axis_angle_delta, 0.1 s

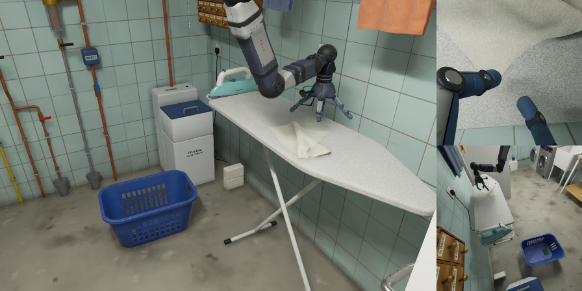R 404 -53 946, 3 0 -100, 88 47 2, 29, tips 0 -22 146, 115 0 129, 0 23 147, -115 0 129. Base. Camera -662 -754 1466, 54 70 -47, 79 -62 -2

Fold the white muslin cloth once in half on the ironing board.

position: -0.1 -1.6 -1.1; rotation: -0.01 0.08 -1.00 9.0; gripper: 3.0; thumb: 0.0 -0.1 0.0; index: 0.1 0.0 0.0; middle: 0.0 0.1 0.0; ring: 0.0 0.0 0.0
base: 0.0 0.0 0.0
